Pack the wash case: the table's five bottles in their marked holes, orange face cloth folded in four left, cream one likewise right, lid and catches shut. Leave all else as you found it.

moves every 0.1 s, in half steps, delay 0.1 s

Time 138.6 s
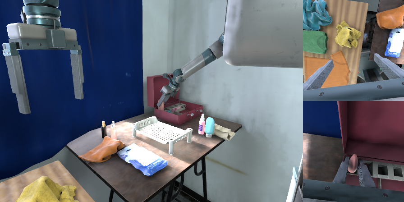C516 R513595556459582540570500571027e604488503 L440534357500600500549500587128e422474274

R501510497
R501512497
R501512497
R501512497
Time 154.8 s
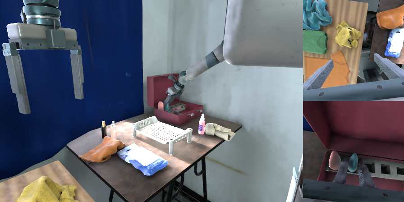C516 R524599566460582540570499571040e607493500 L440534357500600500549500587128e422474274

hold
hold
R501496497500500500506
hold
hold
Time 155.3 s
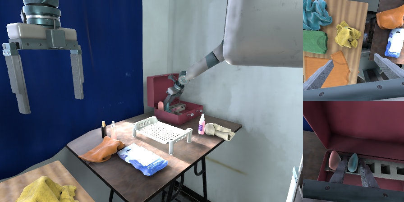C516 R524599567460582540570500571036e607492500 L440534357500600500549500587128e422474274

hold
hold
R507486490
R512472484
R523454474
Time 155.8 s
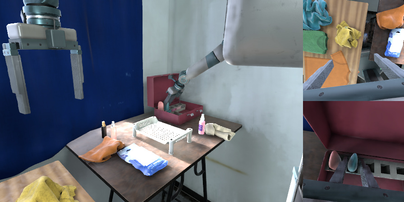C516 R524598566460583540570500571036e608492500 L440534357500600500549500587128e422474274

R530440465501500502508
R539432454
R543430444501500502511
R546434436
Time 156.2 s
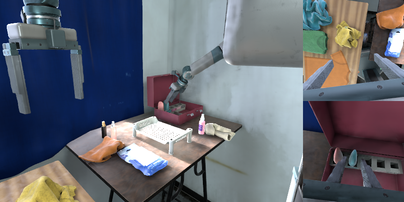C516 R529589561460582541570499571052e616485500 L440534357500600500549500587128e422474274

R548440430500500500504
R550450425
R552460420
R554474415
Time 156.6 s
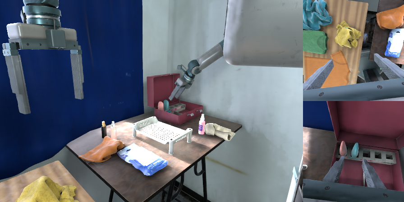C516 R537580550460582541571499571056e626473499 L440534357500600500549500587128e422474274

R555484412
R553492408
R552494406
R552494406
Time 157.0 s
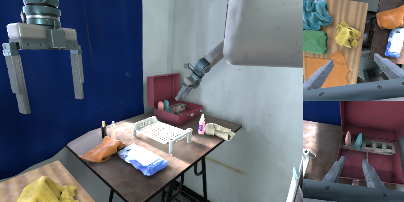C516 R545578536460582541571499571056e632463498 L440534357500600500549500587128e422474274

R550494407
R550496407
R553496408
R552498406
